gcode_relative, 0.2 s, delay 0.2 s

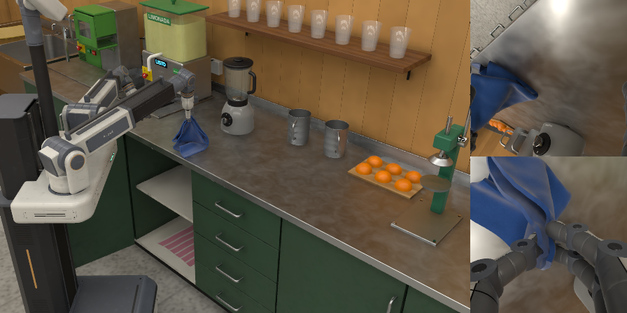R 471 373 1060, 0 35 -94, 1 94 35, 0, tips 0 -9 147, 12 5 147, -12 7 147. L 243 540 992, 51 -35 -79, 3 92 -39, 126, tips 0 76 146, 12 -74 147, -12 -74 147. Camera 628 -1809 2073, 2 87 -49, 100 -2 1

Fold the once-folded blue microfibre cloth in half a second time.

T1 G91 G1 X-3.7 Y-3.4 Z-4.4 A1.5 B0.0 C0.5 S0.0
T2 G91 G1 X0.0 Y0.0 Z0.0 A0.0 B0.0 C0.0 S125.9
